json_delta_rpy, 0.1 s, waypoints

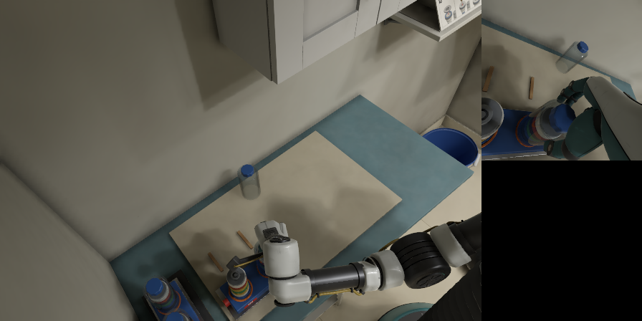R 606 -255 1029, 0 0 -100, 13 -99 0, 60, tips 16 9 124, 24 84 125, 7 83 125, -10 41 57, -22 41 52. Base. Camera 602 147 1965, 4 -60 -80, -99 9 -12

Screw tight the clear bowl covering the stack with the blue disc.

{"arm": {"position": {"x": -0.4, "y": -1.1, "z": 0.3}, "rotation": {"roll": 0.1, "pitch": 0.1, "yaw": -19.2}, "grip": 0.48, "thumb": {"thumb_x": 0.8, "thumb_y": 16.4, "thumb_z": -1.1}, "index": {"index_x": -1.2, "index_y": -9.2, "index_z": -0.6}, "middle": {"middle_x": -0.3, "middle_y": -8.0, "middle_z": -1.2}, "ring": {"ring_x": 0.7, "ring_y": -0.5, "ring_z": 0.5}, "little": {"little_x": 0.3, "little_y": 0.1, "little_z": -0.2}}, "base": {"forward": 0.4, "left": 0.0, "turn_left": 0.0}}
